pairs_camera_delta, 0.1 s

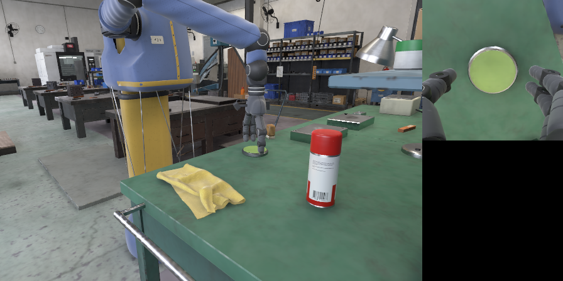R 166 5 981, 2 96 28, -14 -28 95, 121, tips 0 -73 177, 15 71 178, -15 71 178. Camera 1175, -3 -96 -28

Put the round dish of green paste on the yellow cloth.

position x=+0 y=+16 z=+4 rotation rx=-0.1 ry=+0.1 rz=-0.2 grip=+1 thumb thumb_x=+0 thumb_y=+0 thumb_z=+0 index index_x=+0 index_y=+0 index_z=+0 middle middle_x=+0 middle_y=+0 middle_z=+0
